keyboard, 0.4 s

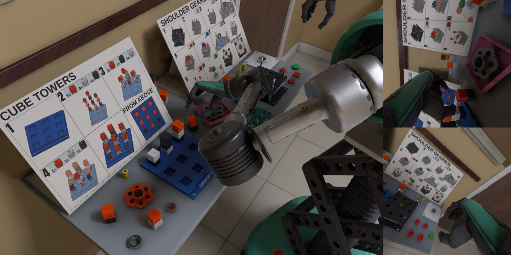R 415 485 987, -7 100 7, -74 -10 66, 40, tips 15 19 124, 21 74 125, 4 74 125, -12 75 122, -27 77 109. L 13 642 706, -61 74 -29, 57 15 -81, 25, tips 15 -18 124, 15 -75 126, 6 -43 74, -10 -40 67, -21 -39 60. Camera 1519, 1 71 70, 100 -1 0

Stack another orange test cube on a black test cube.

L> f6 x1 thumb 0 -2 0 index 0 2 0
